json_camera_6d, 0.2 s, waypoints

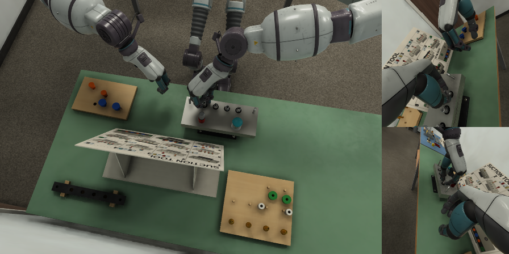R -129 -168 1003, 3 36 93, 73 63 -26, 32, tips 21 32 153, 34 84 155, 9 85 154. L 48 -90 968, 13 53 84, 85 -49 18, 0, tips 22 -43 153, 24 -73 155, 9 -54 84. Base. Camera 1772, -3 -36 -93
{"right": {"position": [-0.129, -0.168, 1.003], "rotation": [0.679, -0.693, 0.241, 0.733, 0.627, -0.264], "gripper": 0.032, "thumb": [0.021, 0.032, 0.153], "index": [0.034, 0.084, 0.155], "middle": [0.009, 0.085, 0.154]}, "left": {"position": [0.048, -0.090, 0.968], "rotation": [-0.505, -0.691, 0.517, 0.853, -0.490, 0.178], "gripper": 0.000, "thumb": [0.022, -0.043, 0.153], "index": [0.024, -0.073, 0.155], "middle": [0.009, -0.054, 0.084]}, "base": [0.000, 0.000, 0.000]}

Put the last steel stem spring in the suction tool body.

{"right": {"position": [-0.128, -0.168, 1.003], "rotation": [0.679, -0.693, 0.241, 0.733, 0.627, -0.264], "gripper": 0.032, "thumb": [0.021, 0.032, 0.153], "index": [0.034, 0.084, 0.155], "middle": [0.009, 0.085, 0.154]}, "left": {"position": [0.051, -0.091, 0.970], "rotation": [-0.503, -0.686, 0.526, 0.855, -0.483, 0.187], "gripper": 0.000, "thumb": [0.023, -0.047, 0.152], "index": [0.024, -0.069, 0.154], "middle": [0.009, -0.054, 0.084]}, "base": [0.000, 0.000, 0.000]}
